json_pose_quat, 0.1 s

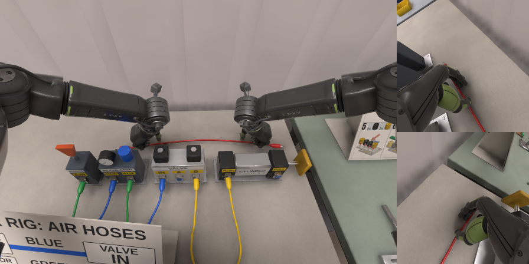R 512 -195 21, 22 23 -95, 4 -97 -23, 30, tips 15 25 124, 24 69 126, 7 70 125, -10 40 66, -21 39 60. L 511 155 22, 22 -23 -95, -4 -97 23, 30, tips 15 -25 124, 23 -69 125, 7 -71 126, -9 -41 66, -21 -39 60. Base. Camera 99 -2 602, 61 -1 -80, -2 -100 0
{"right": {"position": [0.512, -0.195, 0.021], "rotation": [0.117, -0.987, -0.010, -0.110], "gripper": 0.030, "thumb": [0.015, 0.025, 0.124], "index": [0.024, 0.069, 0.126], "middle": [0.007, 0.070, 0.125], "ring": [-0.010, 0.040, 0.066], "little": [-0.021, 0.039, 0.060]}, "left": {"position": [0.511, 0.155, 0.022], "rotation": [0.118, 0.987, -0.009, 0.110], "gripper": 0.030, "thumb": [0.015, -0.025, 0.124], "index": [0.023, -0.069, 0.125], "middle": [0.007, -0.071, 0.126], "ring": [-0.009, -0.041, 0.066], "little": [-0.021, -0.039, 0.060]}, "base": [0.000, 0.000, 0.000]}

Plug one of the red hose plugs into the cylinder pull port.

{"right": {"position": [0.515, -0.195, 0.035], "rotation": [0.111, -0.987, 0.028, -0.110], "gripper": 0.031, "thumb": [0.015, 0.025, 0.125], "middle": [0.007, 0.071, 0.126], "ring": [-0.010, 0.040, 0.065]}, "left": {"position": [0.515, 0.155, 0.035], "rotation": [0.112, 0.987, 0.026, 0.112], "thumb": [0.015, -0.025, 0.125], "middle": [0.007, -0.072, 0.126], "little": [-0.022, -0.039, 0.059]}}
